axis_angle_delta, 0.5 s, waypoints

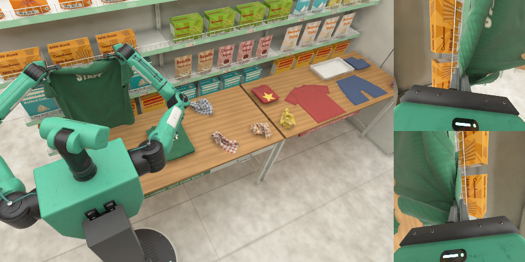R 811 -337 1474, 81 9 -57, 57 6 82, 3. L 834 38 1471, 80 -17 -57, -56 12 -82, 3. Base. Camera -511 -100 2359, 54 -33 -77, -48 -87 4

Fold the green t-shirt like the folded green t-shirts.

right position: 0.0 0.0 0.0; gripper: 0.6
left position: 0.0 0.0 0.0; rotation: 0.40 -0.89 -0.20 0.1; gripper: 0.0
